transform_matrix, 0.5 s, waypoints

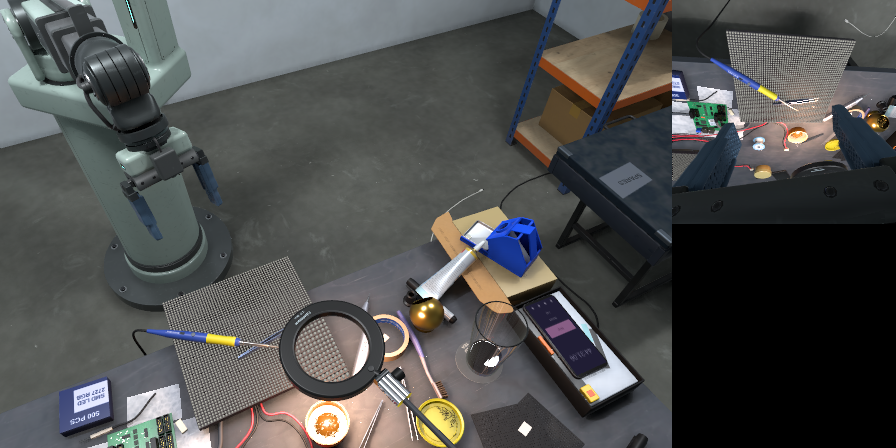R 472 601 239, 17 31 -93, -87 49 1, 94. Camera 873 990 809, -61 -22 -76, -33 94 0
matrix: -0.462 -0.870 0.170 0.472 -0.812 0.492 0.313 0.601 -0.356 0.006 -0.934 0.239; gripper: 0.094

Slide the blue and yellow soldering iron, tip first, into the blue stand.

matrix: -0.012 -1.000 0.002 0.580 -0.857 0.012 0.514 0.580 -0.514 0.004 -0.858 0.174
